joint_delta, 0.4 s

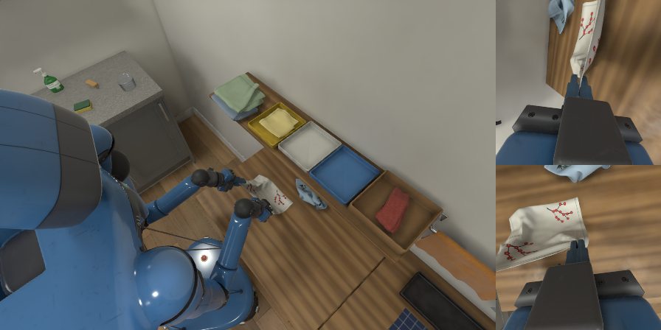R joints -27 -3 126 -13 -96 22, 460 -76 125, 49 0 -87, 1 -100 0, 2. L joints -12 -18 131 6 -65 -83, 459 111 127, 70 -25 -67, -69 -1 -72, 6. Torso joints 658. Base. Camera 205 -392 1138, 28 47 -84, 78 -62 -9

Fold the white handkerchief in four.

R476443498501530534498 L482432487494573510496 B500500500
